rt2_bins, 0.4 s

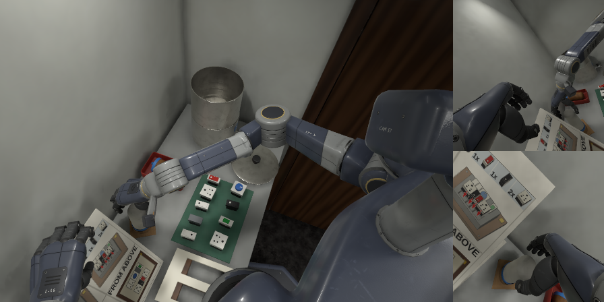R 479 215 848, 0 1 -100, 74 67 0, 67, tips 15 9 125, 21 90 125, 4 90 125, -12 93 121, -27 94 107. L 355 342 1074, 44 -25 -86, -74 43 -51, 43, tips 15 -18 124, 21 -76 125, 4 -76 125, -13 -77 122, -27 -79 110. Base. Camera 100 284 1638, 40 -43 -81, -64 -76 9

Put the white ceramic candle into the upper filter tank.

0 128 128 112 128 128 128 56 128 124 128 128 129 128 128 129 128 128 128 128 127 128 128 128 128 128 128 128 128 140 128 128 128 128 128 128 128 128 128 128 128 128 128 128 128 128 128 128
